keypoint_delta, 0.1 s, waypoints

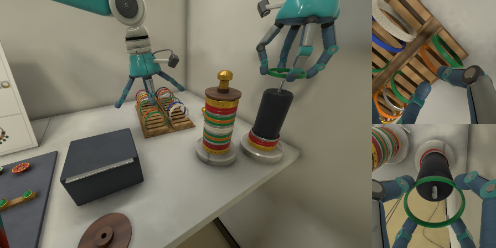R 197 59 298, 0 100 0, 95 0 -31, 63, tips 0 -37 123, 38 0 123, 0 39 123, -38 0 123. L -100 163 399, 9 100 4, 40 0 -92, 14, tips 0 13 123, 96 0 108, 0 -14 123, -93 0 111. Base. Head 34 31. Camera 1064, 0 52 85, 100 0 0

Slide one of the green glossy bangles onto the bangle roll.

R500530499515500496487500506t500504500i496499500m499494499r506499499 L500499500499501504502501496t500500500i500500500m500501500r497500497 B500500501 E499500
